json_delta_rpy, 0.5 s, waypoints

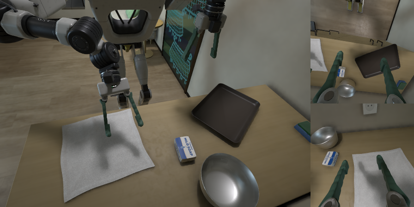R 751 -140 995, 75 9 -65, 13 -99 0, 95. L 545 220 1110, 0 0 -100, 0 100 0, 124. Camera 1045 -147 1429, -64 24 -73, 28 96 7

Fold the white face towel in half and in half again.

{"right": {"position": {"x": 99.1, "y": 65.7, "z": -72.2}, "rotation": {"roll": -0.1, "pitch": -0.6, "yaw": -0.1}, "grip": 0.25}, "left": {"position": {"x": 0.0, "y": 0.2, "z": -0.1}}}
